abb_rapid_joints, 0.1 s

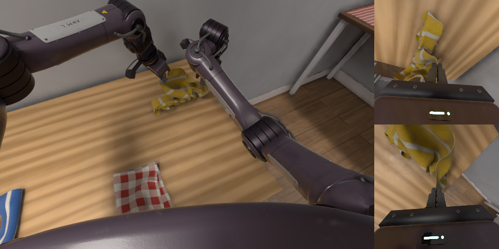R joints 48 1 -33 67 69 -115 -107, 631 -121 941, 15 5 -99, 91 -40 12, 2. L joints 94 14 -103 59 -61 10 87, 662 35 942, 22 -26 -94, 78 63 1, 3. Torso joints 731. Base. Head -6 57. Camera 128 -7 1428, 53 -5 -84, -10 -100 0
T_ROB_R: MoveAbsJ [48.1,1.1,-32.8,66.7,69.2,-115.0,-107.0], vmax, fine, tool0;
T_ROB_R: g_MoveTo 1.7;
T_ROB_L: MoveAbsJ [94.3,14.3,-103.0,59.3,-61.4,10.1,87.5], vmax, fine, tool0;
T_ROB_L: g_MoveTo 3.2;
Set_torso [730.7];
Set_base [0.0,0.0,0.0];
Set_head [-5.7,57.2];

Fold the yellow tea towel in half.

T_ROB_R: MoveAbsJ [45.6,2.5,-33.7,73.4,66.5,-113.2,-102.8], vmax, fine, tool0;
T_ROB_R: g_MoveTo 0.0;
T_ROB_L: MoveAbsJ [96.1,17.6,-103.1,66.8,-61.7,5.1,89.3], vmax, fine, tool0;
T_ROB_L: g_MoveTo 5.5;
Set_base [-0.1,0.1,0.0];
